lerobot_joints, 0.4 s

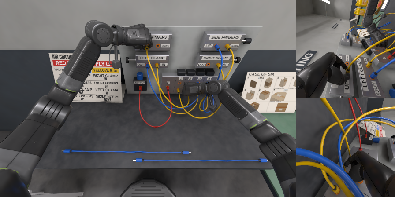R joints 42 40 -42 81 69 -48 -90, 610 -244 80, 72 -14 -68, 3 98 -17, 0, tips 16 35 124, 20 56 125, 7 45 63, -10 43 56, -22 42 51. L joints 64 19 -37 89 65 -58 -52, 608 5 367, 72 -24 -66, 1 94 -34, 2, tips 14 -34 124, 16 -57 126, 6 -45 63, -10 -43 56, -22 -42 51. Torso joints 379. Base. Head 0 48. Camera 70 -1 619, 67 0 -74, 0 -100 0
{"right_j1.pos": 42.0, "right_j2.pos": 40.3, "right_j3.pos": -41.8, "right_j4.pos": 81.2, "right_j5.pos": 69.4, "right_j6.pos": -47.6, "right_j7.pos": -89.7, "right_grip.pos": 0, "right_thumb_x.pos": 16.4, "right_thumb_y.pos": 35.4, "right_thumb_z.pos": 124.0, "right_index_x.pos": 19.7, "right_index_y.pos": 56.5, "right_index_z.pos": 125.4, "right_middle_x.pos": 6.8, "right_middle_y.pos": 44.8, "right_middle_z.pos": 62.5, "right_ring_x.pos": -10.0, "right_ring_y.pos": 43.2, "right_ring_z.pos": 55.8, "right_little_x.pos": -21.8, "right_little_y.pos": 41.9, "right_little_z.pos": 50.8, "left_j1.pos": 64.5, "left_j2.pos": 18.9, "left_j3.pos": -36.9, "left_j4.pos": 88.9, "left_j5.pos": 65.0, "left_j6.pos": -58.1, "left_j7.pos": -52.0, "left_grip.pos": 2, "left_thumb_x.pos": 13.8, "left_thumb_y.pos": -34.3, "left_thumb_z.pos": 124.2, "left_index_x.pos": 16.4, "left_index_y.pos": -57.5, "left_index_z.pos": 125.8, "left_middle_x.pos": 6.2, "left_middle_y.pos": -45.1, "left_middle_z.pos": 62.7, "left_ring_x.pos": -10.5, "left_ring_y.pos": -43.2, "left_ring_z.pos": 55.7, "left_little_x.pos": -21.9, "left_little_y.pos": -41.6, "left_little_z.pos": 50.9, "t1.pos": 378.5, "forward.pos": 0.0, "left.pos": 0.0, "turn_left.pos": 0.0, "pan.pos": 0.0, "tilt.pos": 48.0}

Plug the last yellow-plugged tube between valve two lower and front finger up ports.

{"right_j1.pos": 42.3, "right_j2.pos": 40.0, "right_j3.pos": -41.8, "right_j4.pos": 80.6, "right_j5.pos": 69.4, "right_j6.pos": -47.4, "right_j7.pos": -90.1, "right_grip.pos": 0, "right_thumb_x.pos": 16.4, "right_thumb_y.pos": 61.4, "right_thumb_z.pos": 113.0, "right_index_x.pos": 20.7, "right_index_y.pos": 31.5, "right_index_z.pos": 113.4, "right_middle_x.pos": 6.8, "right_middle_y.pos": 44.9, "right_middle_z.pos": 62.5, "right_ring_x.pos": -10.1, "right_ring_y.pos": 43.4, "right_ring_z.pos": 55.6, "right_little_x.pos": -21.5, "right_little_y.pos": 41.9, "right_little_z.pos": 50.7, "left_j1.pos": 64.5, "left_j2.pos": 18.8, "left_j3.pos": -36.8, "left_j4.pos": 88.6, "left_j5.pos": 65.1, "left_j6.pos": -57.9, "left_j7.pos": -52.3, "left_grip.pos": 0, "left_thumb_x.pos": 16.0, "left_thumb_y.pos": -60.7, "left_thumb_z.pos": 113.7, "left_index_x.pos": 20.9, "left_index_y.pos": -31.3, "left_index_z.pos": 113.5, "left_middle_x.pos": 6.1, "left_middle_y.pos": -45.2, "left_middle_z.pos": 62.7, "left_ring_x.pos": -10.7, "left_ring_y.pos": -43.6, "left_ring_z.pos": 55.4, "left_little_x.pos": -21.5, "left_little_y.pos": -41.6, "left_little_z.pos": 50.9, "t1.pos": 378.5, "forward.pos": 0.1, "left.pos": 0.0, "turn_left.pos": 0.0, "pan.pos": 0.0, "tilt.pos": 48.0}
